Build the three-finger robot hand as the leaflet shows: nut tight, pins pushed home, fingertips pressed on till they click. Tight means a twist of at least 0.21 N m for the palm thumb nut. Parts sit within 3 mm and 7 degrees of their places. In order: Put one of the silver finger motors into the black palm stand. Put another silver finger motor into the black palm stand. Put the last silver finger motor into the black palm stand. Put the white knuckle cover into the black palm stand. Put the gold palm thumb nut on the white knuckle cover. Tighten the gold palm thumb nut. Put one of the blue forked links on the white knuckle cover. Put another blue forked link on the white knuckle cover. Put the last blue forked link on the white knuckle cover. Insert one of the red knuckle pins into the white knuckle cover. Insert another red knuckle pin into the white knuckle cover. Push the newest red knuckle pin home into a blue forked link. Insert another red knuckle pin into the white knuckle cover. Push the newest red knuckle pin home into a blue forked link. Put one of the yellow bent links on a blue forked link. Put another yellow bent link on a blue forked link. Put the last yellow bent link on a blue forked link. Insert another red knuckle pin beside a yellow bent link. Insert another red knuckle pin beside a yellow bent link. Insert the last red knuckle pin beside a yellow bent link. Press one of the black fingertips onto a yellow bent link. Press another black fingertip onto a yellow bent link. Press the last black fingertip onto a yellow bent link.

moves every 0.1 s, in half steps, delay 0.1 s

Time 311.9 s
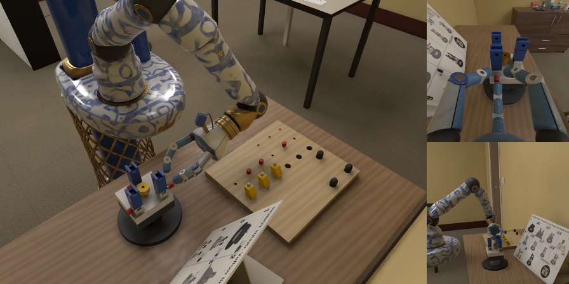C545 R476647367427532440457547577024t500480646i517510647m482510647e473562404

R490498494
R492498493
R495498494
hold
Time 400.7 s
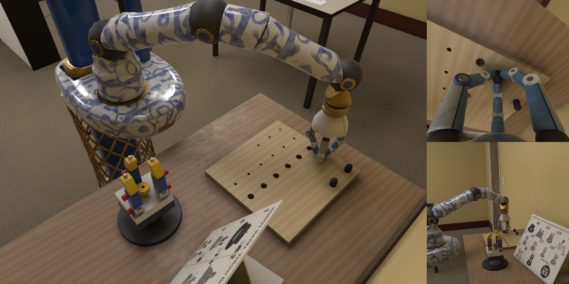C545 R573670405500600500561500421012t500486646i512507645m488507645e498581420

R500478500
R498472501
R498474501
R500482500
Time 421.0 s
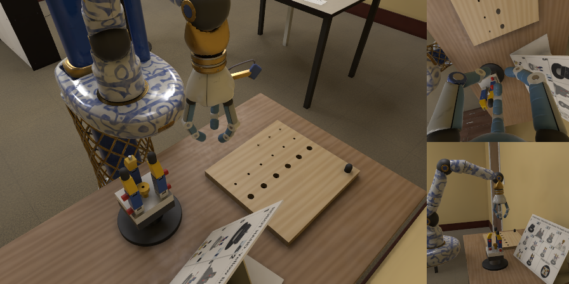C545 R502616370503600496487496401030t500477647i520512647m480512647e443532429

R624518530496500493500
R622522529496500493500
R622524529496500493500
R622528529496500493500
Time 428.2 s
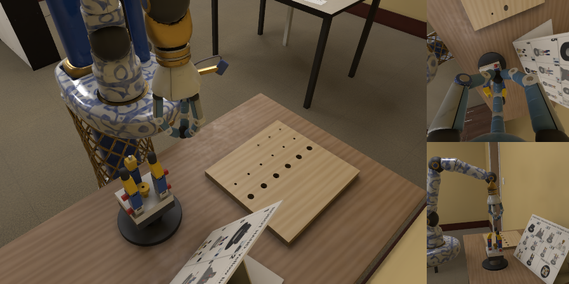C545 R480613369502600491488491401012t500487646i512507645m488507646e437528439

R381508477501500506500
R410520480
R442530487
R472528494
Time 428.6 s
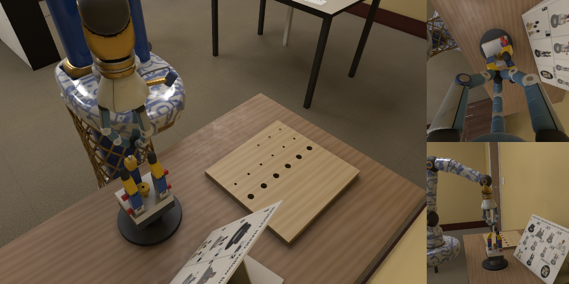C545 R458616364500600491488491401012t500487646i512507645m488507646e432527442

R493518499
R500508500499500503500
hold
Rt500518490i477488485m524486483
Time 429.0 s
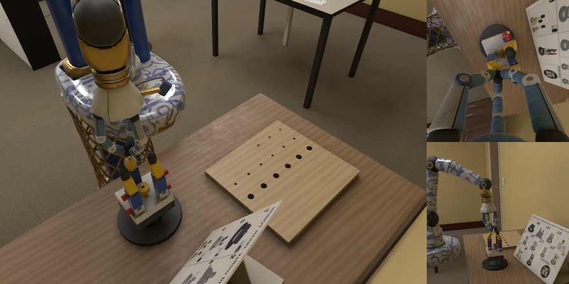C545 R456620363498600491488491401012t500487646i512507645m488507646e432527441

hold
hold
R500502500
R497506499
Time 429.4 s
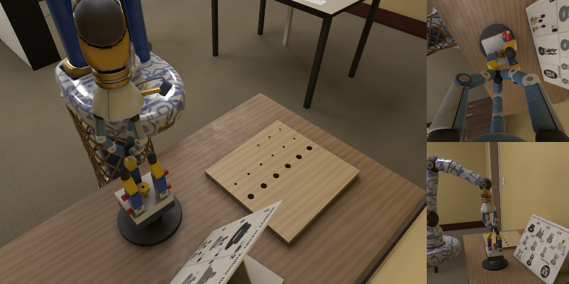C545 R456620363498600491488491401012t500487646i512507646m488507646e432527441

R497510499502500499500
R500510500
R500510500
R500510500499500498500
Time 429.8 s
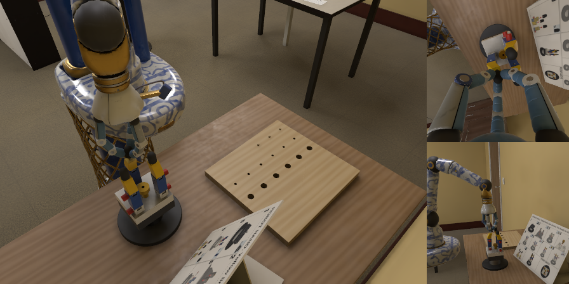C545 R456622363499600492488492401012t500487646i512507646m488507646e432527440

R500510500
R500510500
R500512500
R500514500
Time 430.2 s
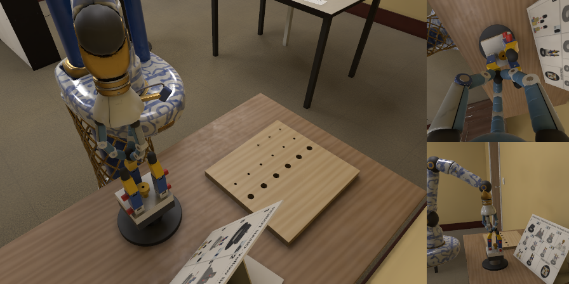C545 R456623363500600491488491401012t500487646i512507645m488507646e432527439

R500516500
R500516500
R498516501
hold
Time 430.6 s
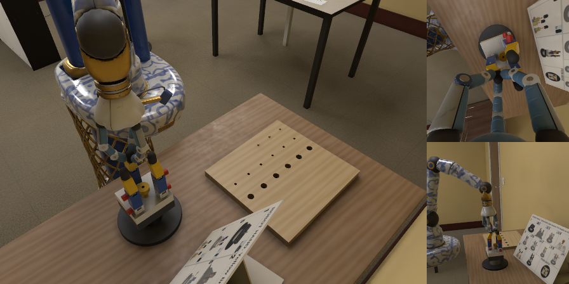C545 R456625363500600491488491401011t500487645i512507645m488507646e433528438

Rt500519490i476487484m525485483
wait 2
R500506500t500510495i486492492m515491491
R500504500t500501499i498499499m502499499
R500500500t500499500i501500500m499500500
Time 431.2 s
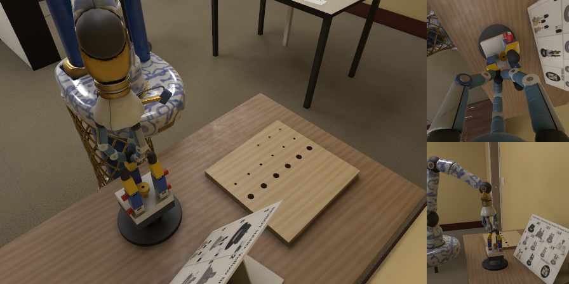C545 R456625363500600491488491401012t500487646i512507646m487507646e433528439

R500498500t500498500i501500500m499500500
R500496500t500498500i501501500m499501500
R500496500t500498500i502501500m499501500
Rt500492500i507504500m493504499
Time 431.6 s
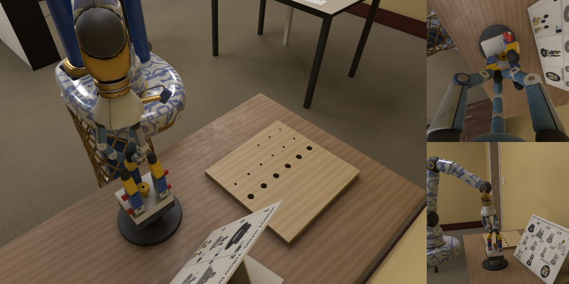C545 R456624363499600491488491401017t500484646i514508646m485509647e433528439

hold
Rm495503500
hold
R500498500t500499501
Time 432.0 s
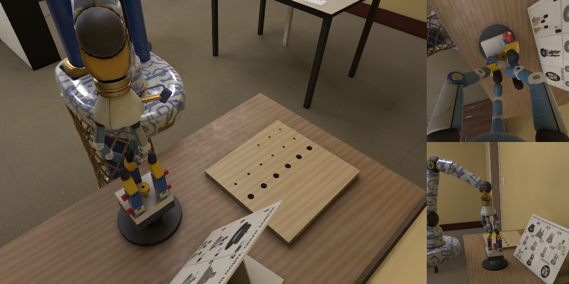C545 R456624363499600491488491401031t500477646i520512646m479512646e432528439

R500494500
R498486501
R496474504
R492466511t500497499i503501500m497501500
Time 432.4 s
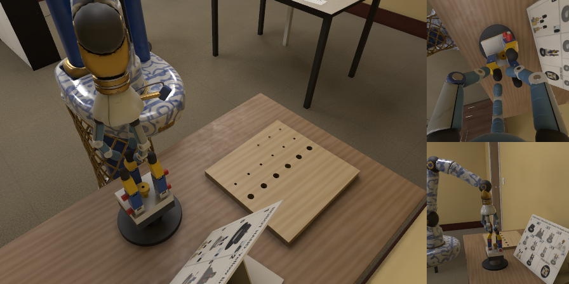C545 R456622363500600491488491401032t500476647i521512646m479512646e432527440

R483460520t500492499i508504500m493504500
R476458528t500487500i512507501m488507500
R472456534m490506500
R470458535i506504500
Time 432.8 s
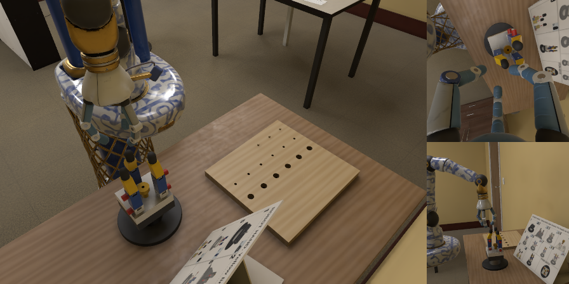C545 R452613368500600491488491401051t500466646i529517647m471517647e430526447

R470460535
R471464532t500499500
R479474524
R489484514
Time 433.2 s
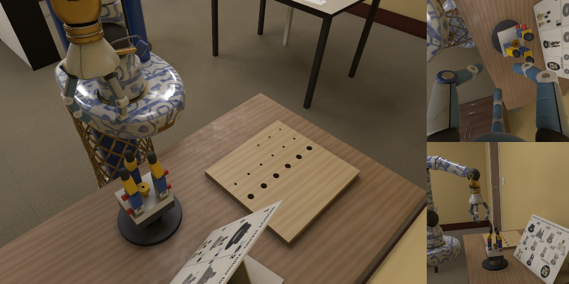C545 R445605375500600491488491401060t500462647i533519646m467519647e428525458

R496494506
R498498501
hold
hold
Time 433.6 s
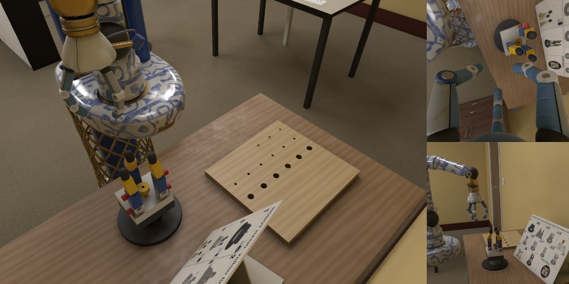C545 R444603377500600491488491401060t500462647i533519646m467519647e427525460

hold
hold
hold
hold
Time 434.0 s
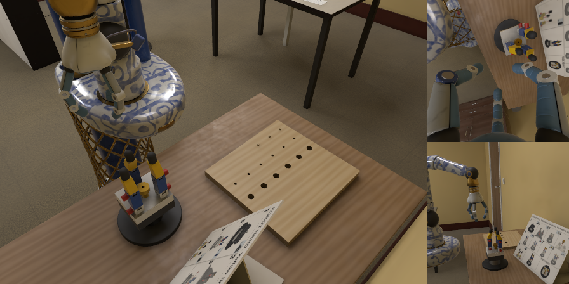C545 R444604377499600491488491401060t500462647i533519646m467519647e427525460

hold
hold
hold
hold
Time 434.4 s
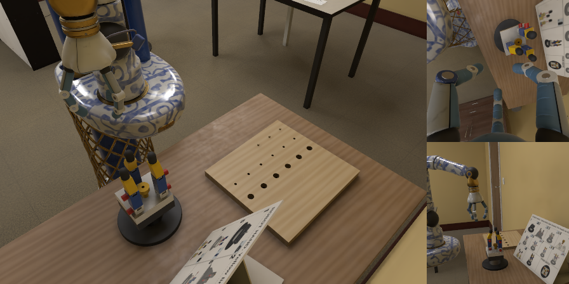C545 R444604377499600491488491401060t500462647i533519646m467519647e427525460

done
